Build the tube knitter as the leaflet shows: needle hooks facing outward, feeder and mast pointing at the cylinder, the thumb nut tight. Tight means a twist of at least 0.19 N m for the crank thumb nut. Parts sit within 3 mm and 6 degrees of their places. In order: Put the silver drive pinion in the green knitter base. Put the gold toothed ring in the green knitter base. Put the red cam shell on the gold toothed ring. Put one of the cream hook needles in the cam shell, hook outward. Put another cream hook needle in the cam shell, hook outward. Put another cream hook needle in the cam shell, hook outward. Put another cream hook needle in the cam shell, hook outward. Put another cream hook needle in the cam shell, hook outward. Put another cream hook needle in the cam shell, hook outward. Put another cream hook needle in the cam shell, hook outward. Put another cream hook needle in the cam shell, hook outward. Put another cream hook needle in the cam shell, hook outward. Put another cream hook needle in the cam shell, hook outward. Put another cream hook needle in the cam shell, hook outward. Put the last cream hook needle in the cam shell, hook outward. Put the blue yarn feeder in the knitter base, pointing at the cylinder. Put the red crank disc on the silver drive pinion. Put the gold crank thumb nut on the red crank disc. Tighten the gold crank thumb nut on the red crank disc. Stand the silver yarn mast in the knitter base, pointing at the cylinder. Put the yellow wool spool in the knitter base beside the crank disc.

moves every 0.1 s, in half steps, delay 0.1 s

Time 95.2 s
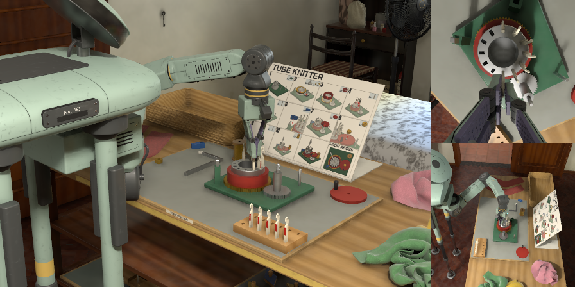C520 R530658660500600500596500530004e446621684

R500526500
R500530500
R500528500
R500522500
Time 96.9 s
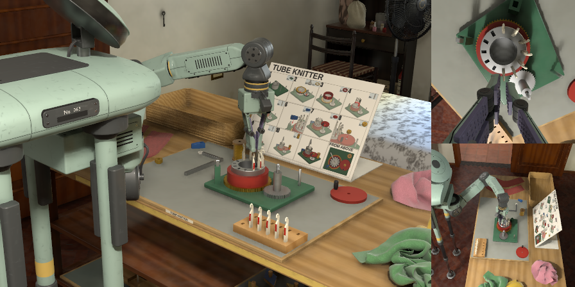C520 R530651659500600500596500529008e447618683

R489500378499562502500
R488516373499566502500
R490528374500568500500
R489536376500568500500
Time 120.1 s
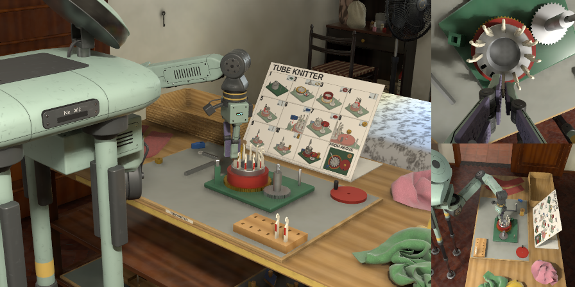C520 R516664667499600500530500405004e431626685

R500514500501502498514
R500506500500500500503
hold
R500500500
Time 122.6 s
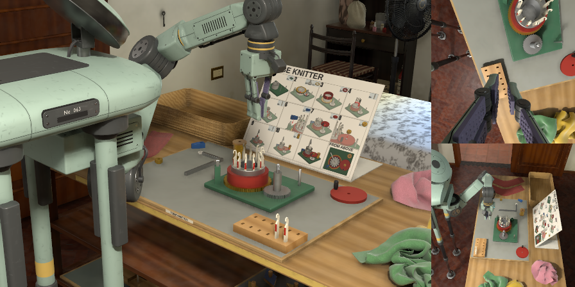C520 R530621624500600500580500560013e463600670

R530540413500404500500e564504480
R527554420500404500500e555506481
R525564426499404497500e549510485
R522576436499404497500e560536497
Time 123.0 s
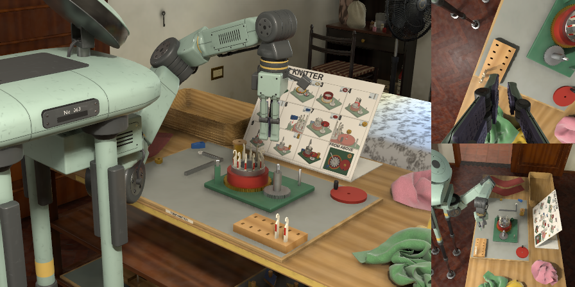C520 R536629606499600501523499597013e477600666

R518584447498404499500e568558504
R514590458498404499500e558564509
R510594470498408499500e543556510
R506596481498432499500e530552512
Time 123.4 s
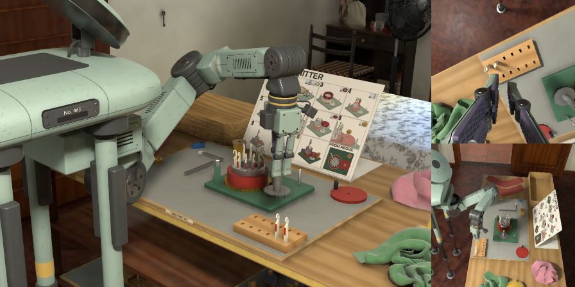C520 R540647594500600500454499589013e490610665

R504590489498460499500e517542512
R502556494e506522508
R500518500501496498500e501506504
hold
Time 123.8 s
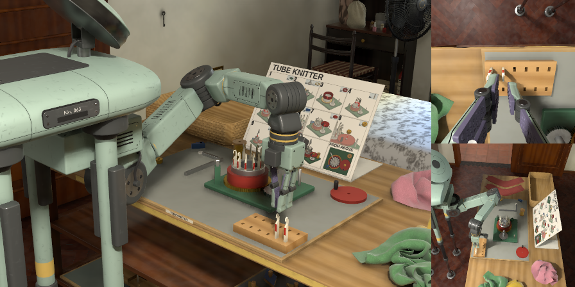C520 R541664591500600500427500568013e495618667

hold
R500506500
R500516500
R501532503
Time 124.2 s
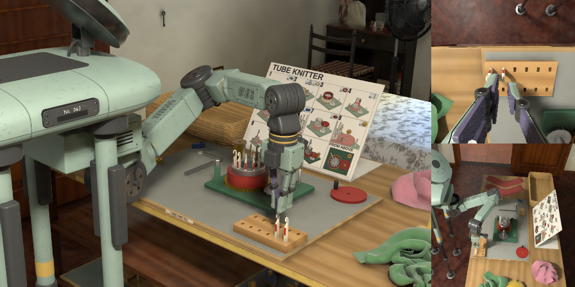C520 R541665591500600500426500568013e495618667

R501544503
R500542500
R498532499
R500518500
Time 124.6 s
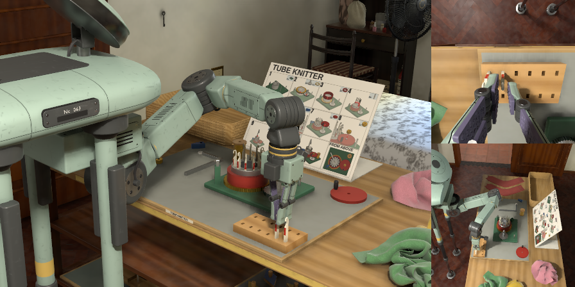C520 R541673591500600500426500568013e495621669

hold
hold
R500500500500500500487
hold
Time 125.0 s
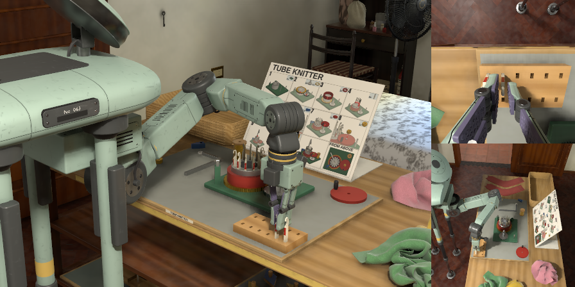C520 R541675591500600500426500568013e495622669

hold
hold
hold
hold
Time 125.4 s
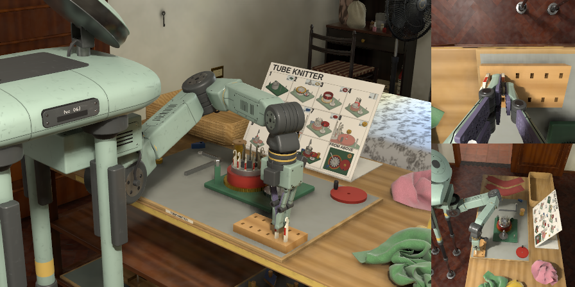C520 R541675591500600500426500568004e495622669

hold
hold
R500472500
R499444502
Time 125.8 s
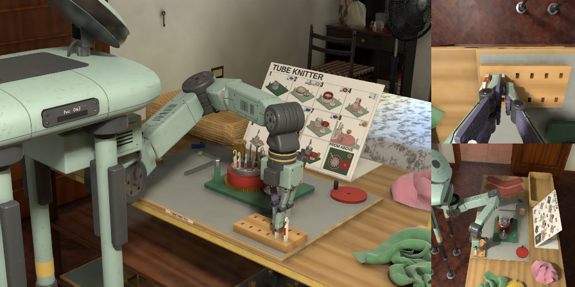C520 R541675591500600500426500568004e495622669

R497416509500506500500e489476494
R494402523500514500500
R486398546499526502500
R481404568501534503500
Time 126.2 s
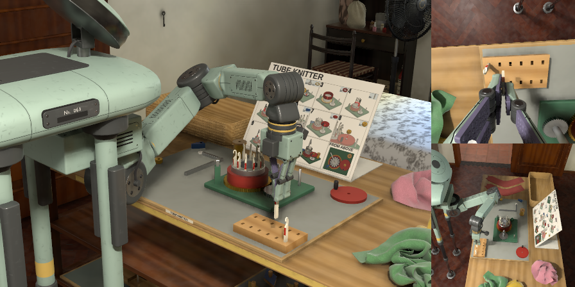C520 R540656595501600500432501573004e493617668

R478412583502536501500
R475422593502536501500e440490528
R470432600502536501500e428482526
R471438604502538501500e421478522
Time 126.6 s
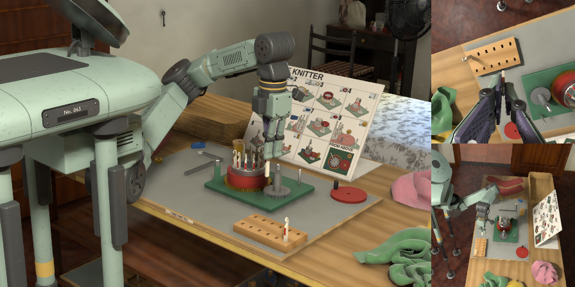C520 R535638613501600500453501588004e482616673

R469444610501538503500e410472516
R468454612501536503500e403464507
R468462614502536501500e399464499
R469472616500536500500e406472496
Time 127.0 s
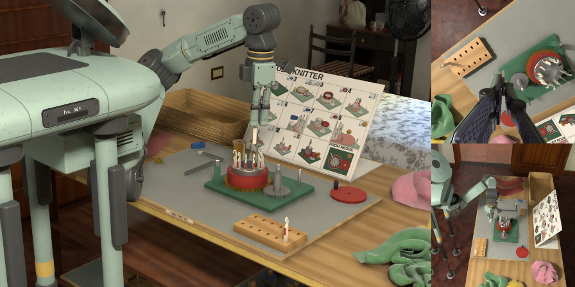C520 R529627636500600499479500598004e463610677

R468488618500536500500e418486498
R466506617503536499500e429502503
R470536606503536499500e445530517
R475566591502536501500e459552528
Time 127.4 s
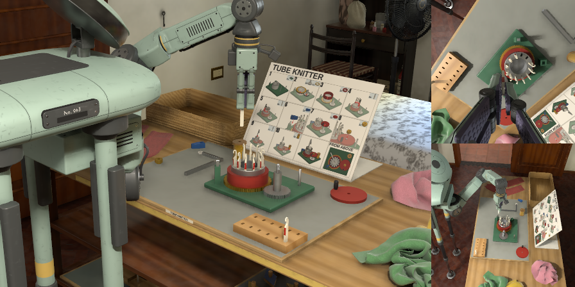C520 R522626661501600499505501600004e446607677

R485598563502526501500e454546522
R492610529502514501500e458536513
R497606509e468540514
R499590504e480540514
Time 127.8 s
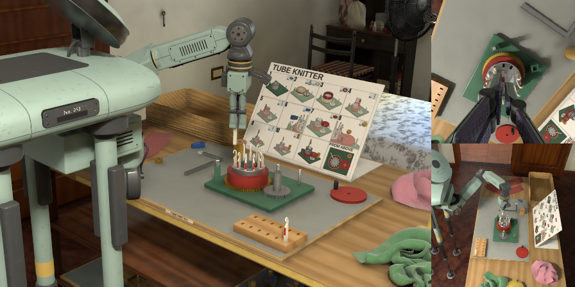C520 R519646672499600500522500598004e436616682

R500548500
R501516498
hold
R500500500
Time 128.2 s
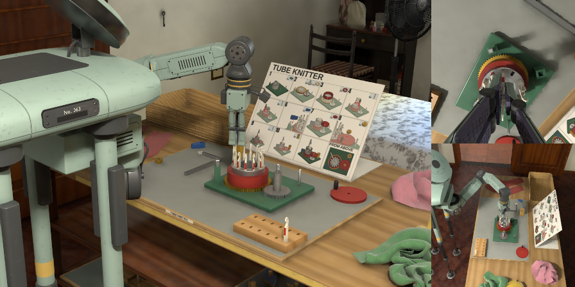C520 R519655672500600500522500598004e434622684

hold
R500504500
R500508500
R500512500
R500510500
R500508500
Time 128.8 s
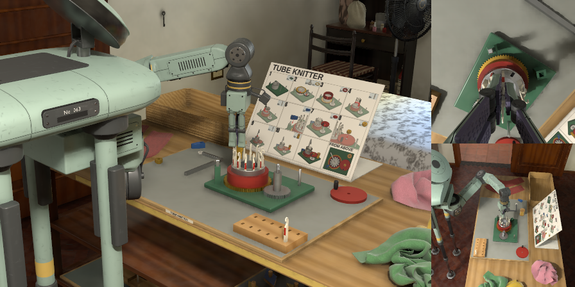C520 R519657672500600500522500598004e433623684

R500508500
hold
hold
hold
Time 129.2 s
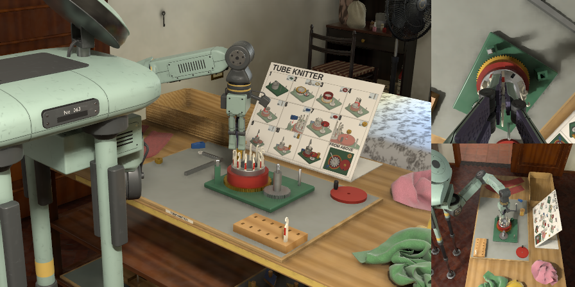C520 R519658672500600500522500598004e433623684

R500512500
R500526500
R500532500
R500530500
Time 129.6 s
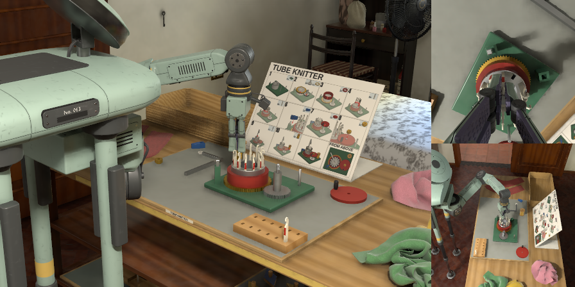C520 R519661672500600500522500598004e433625685

R500522500
R500514500500500500514
R500506500500500500503
hold
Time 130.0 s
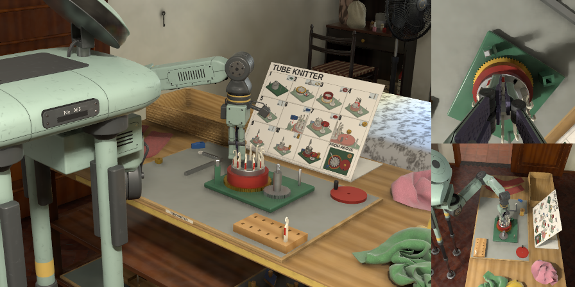C520 R519666672500600500522500598005e432627685

hold
hold
hold
hold
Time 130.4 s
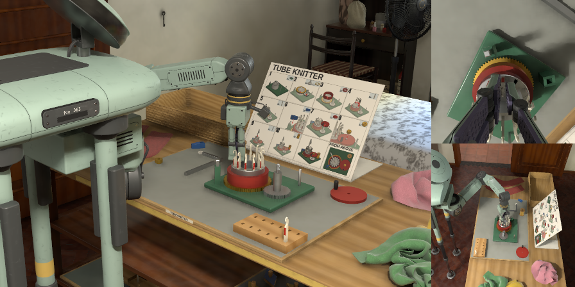C520 R519666672500600500522500598008e432627685

hold
R500472500
R500440500
R501414496
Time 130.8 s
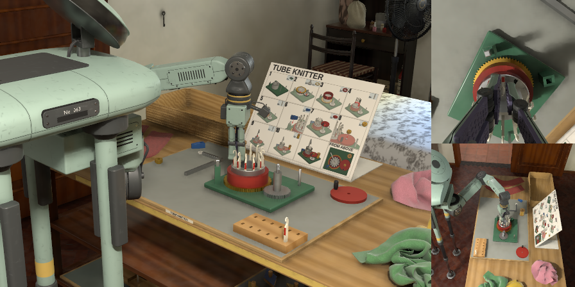C520 R519664672500600500522500598008e433626685

R505406485500506500505
R517422444500538500500
R530448400500572500500
R536476375500588500500
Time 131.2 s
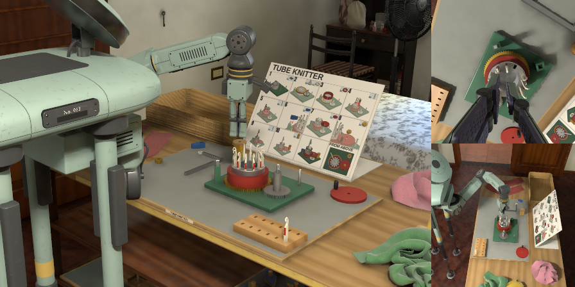C520 R520646668500600500532500595013e437618683

R538494369499590502500
R537506367499592502500
R539514367498590499500
R538520369498590499500
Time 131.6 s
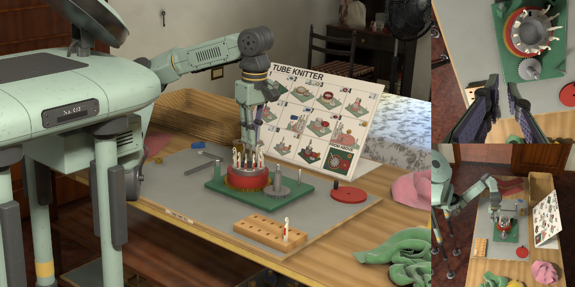C520 R528643640500600501584500555013e457617682

R538524369498592499500
R538530371498590499500
R536536375498588499500e601498452
R535544379500588500500e595498446
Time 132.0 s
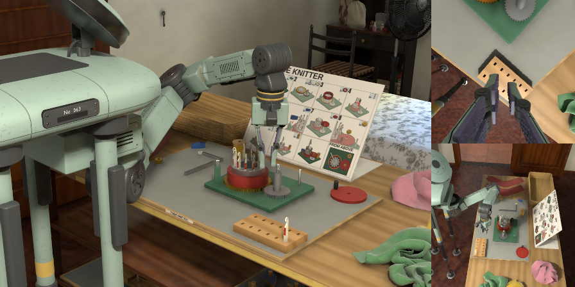C520 R536648612500600500600500490013e482621676

R533552384498586499500e597518444
R528562406498564499500
R518564434498536499500
R509542467498514499500
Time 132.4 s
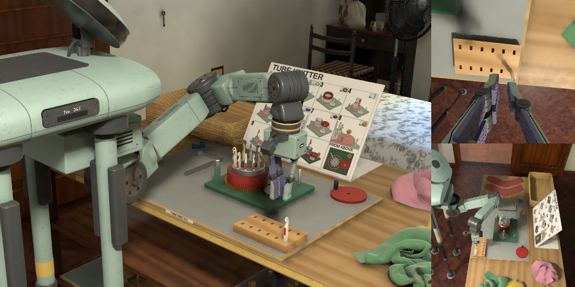C520 R543659589500600501578501437013e501623665

R503514491
hold
hold
R501506503
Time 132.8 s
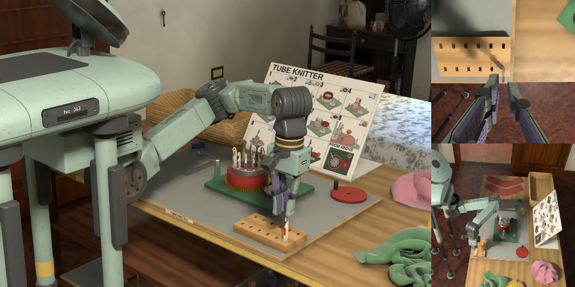C520 R543664584500600500574500432013e505625663

R499516502
R500532500
R500546500
R500544500
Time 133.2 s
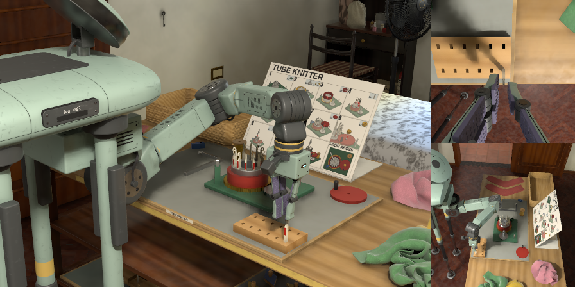C520 R544668584500600500574500433013e505627663

R500534500
R500518500
R500506500
hold
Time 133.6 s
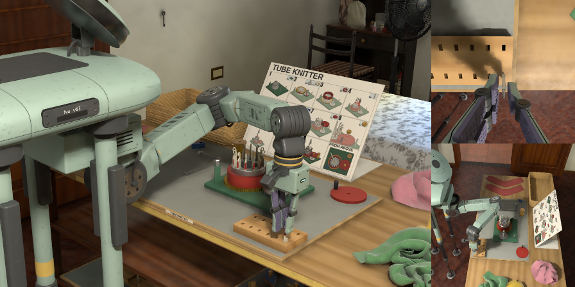C520 R544675584500600500574500433013e505630665

R500500500500500500487
hold
hold
hold
hold
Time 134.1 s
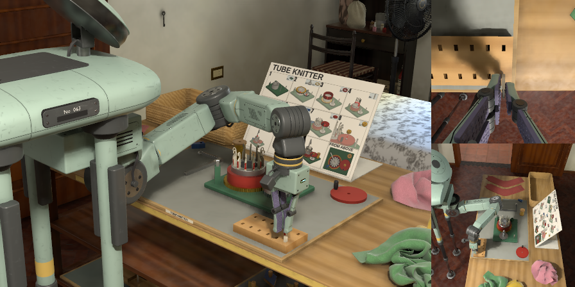C520 R544675584500600500574500433005e505630665

hold
hold
hold
hold
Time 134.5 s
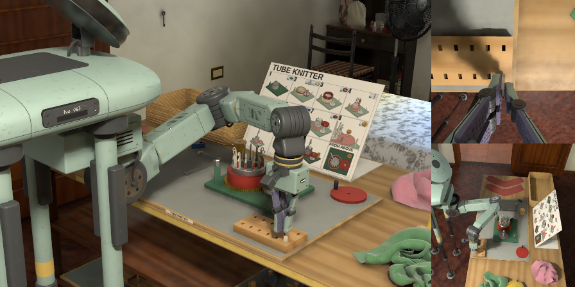C520 R544675584500600500574500433004e505630665

hold
R500470500
R499440502500498500500
R497420509500478500500
R495410521500456500500
